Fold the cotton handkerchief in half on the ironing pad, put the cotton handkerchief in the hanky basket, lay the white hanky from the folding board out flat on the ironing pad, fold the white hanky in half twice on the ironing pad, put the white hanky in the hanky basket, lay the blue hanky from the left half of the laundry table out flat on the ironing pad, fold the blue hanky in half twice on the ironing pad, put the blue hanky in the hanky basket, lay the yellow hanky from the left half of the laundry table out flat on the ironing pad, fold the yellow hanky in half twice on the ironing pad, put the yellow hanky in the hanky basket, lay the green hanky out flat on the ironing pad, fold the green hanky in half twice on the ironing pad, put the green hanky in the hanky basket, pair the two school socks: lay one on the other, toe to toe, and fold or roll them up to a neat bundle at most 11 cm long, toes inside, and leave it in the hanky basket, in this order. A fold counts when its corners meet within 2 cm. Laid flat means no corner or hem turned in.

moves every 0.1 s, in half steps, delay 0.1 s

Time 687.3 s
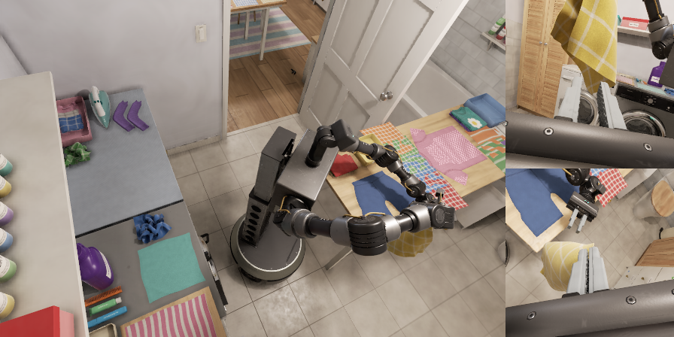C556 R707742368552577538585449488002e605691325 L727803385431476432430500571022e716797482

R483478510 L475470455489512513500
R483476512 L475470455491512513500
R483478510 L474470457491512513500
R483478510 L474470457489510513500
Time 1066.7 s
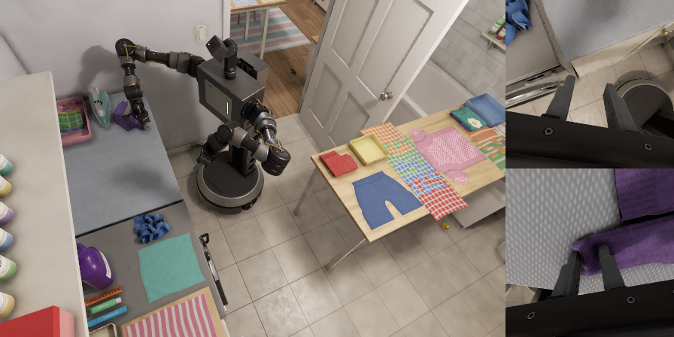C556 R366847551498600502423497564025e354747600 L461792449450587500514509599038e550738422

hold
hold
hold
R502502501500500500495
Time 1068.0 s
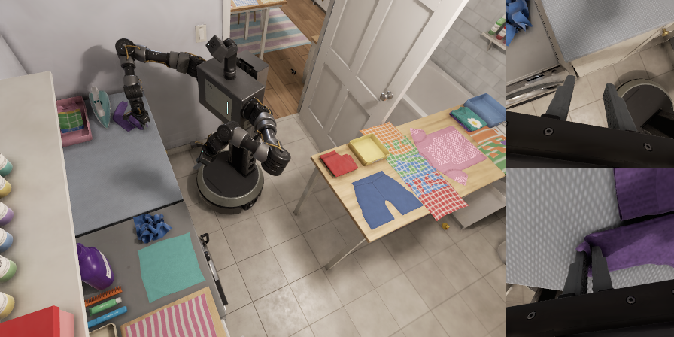C556 R367846551498600502423497564004e354747600 L461792449450587500514509599038e550738422

R500502500500500500504
hold
R500502500500500500497
R500502500500500500497
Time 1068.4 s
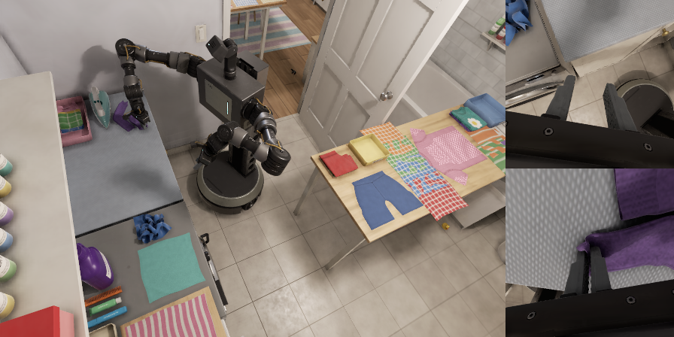C556 R367846550497600502423497564005e354747600 L461792449450587500514509599038e550738422

hold
hold
hold
hold
R500502500501500498504
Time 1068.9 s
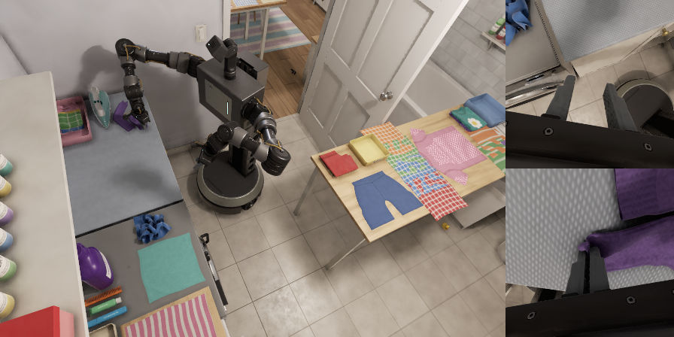C556 R367846550497600502423497564003e354747600 L461792449450587500514509599038e550738422

hold
hold
hold
R504484495
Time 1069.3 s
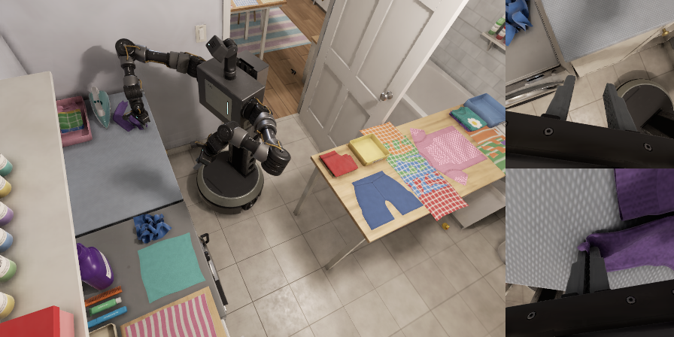C556 R367846550498600502423497564003e354747600 L461792449450587500514509599038e550738422

R509466491
R515442483497502501500
R517428475497506501500
R518422468495512502500
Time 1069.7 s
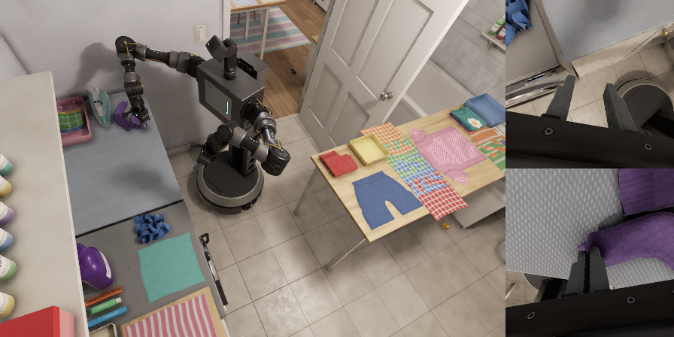C556 R369838548498600501424498564003e355743600 L461792449450587500514509599038e550738422

R515424465495516502500
R512426466495516502500
R511426463495516502500
R513426460495518502500
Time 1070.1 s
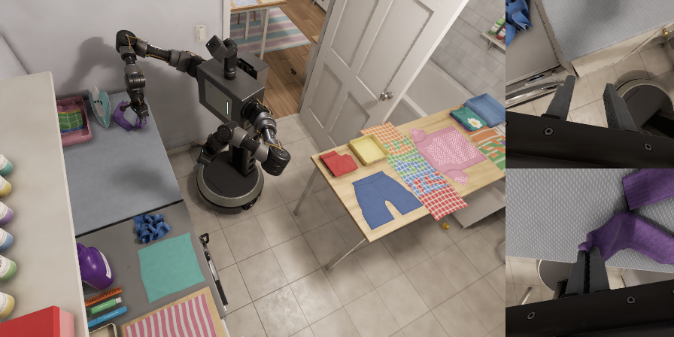C556 R371822541496600497431499572003e358734598 L461792449450587500514509599038e550738422

R512426457493518501500e525450481
R511432450493518501500e532440475
R509438444492518503500e534442467
R507442439494518504500e530456461
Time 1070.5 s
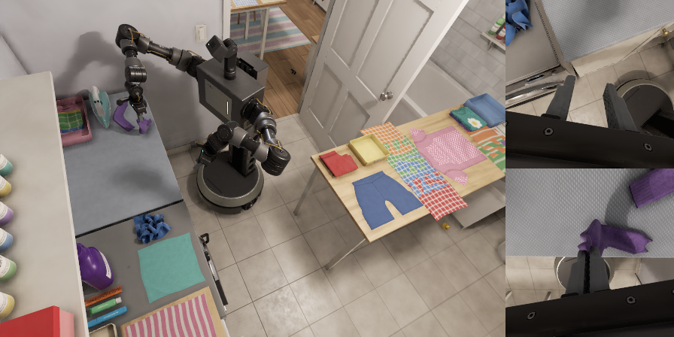C556 R374806530494600493442502582003e365720592 L461792449450587500514509599038e550738422

R507444435492518503500e529466459
R508446433493518501500
R506448432492518503500
R505448434492518503500
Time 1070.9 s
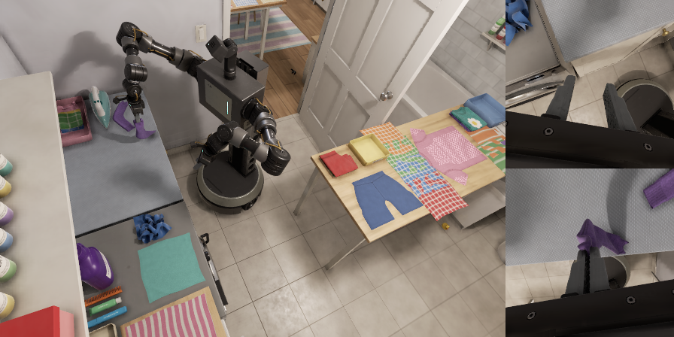C556 R375796518491599490451505587003e369715586 L461792449450587500514509599038e550738422

R508448433492520503500e541464453
R508450433492520503500e550458453
R507452430494520504500e549466448
R507462426492518503500e543484443
